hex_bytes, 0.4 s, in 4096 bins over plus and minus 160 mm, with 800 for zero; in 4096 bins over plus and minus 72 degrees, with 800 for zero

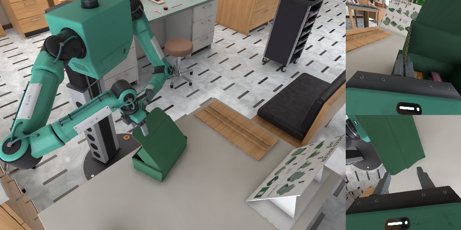R -133 735 684, 16 98 10, 73 -5 -68, 64. L -22 908 854, 89 12 -43, -43 -7 -90, 2. Base. Camera 1014, 0 69 72, 100 -1 0

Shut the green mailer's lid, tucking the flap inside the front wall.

98680179B7D47837346B2800800800800800800FF0800800800
